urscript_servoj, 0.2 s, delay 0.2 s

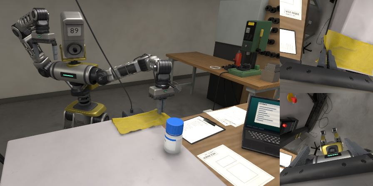R joints 156 8 -102 76 -26 105 -111, 279 6 229, 0 0 -100, 0 -100 0, 110. L joints 6 114 -9 63 -68 99 21, 298 646 37, 0 0 -100, 76 -65 0, 6. Torso joints 442. Camera 1148 834 473, -88 -30 -37, -33 94 2
servoj([2.7254, 0.1478, -1.7881, 1.3323, -0.4532, 1.8294, -1.9328]) # right
rq_move(0) # right
servoj([0.1124, 1.9840, -0.1537, 1.1052, -1.1888, 1.7248, 0.3688]) # left
rq_move(242) # left
set_torso([0.442])

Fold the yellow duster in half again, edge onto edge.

servoj([0.1169, 1.9820, -0.1637, 1.0642, -1.1970, 1.7358, 0.3264]) # left
rq_move(239) # left
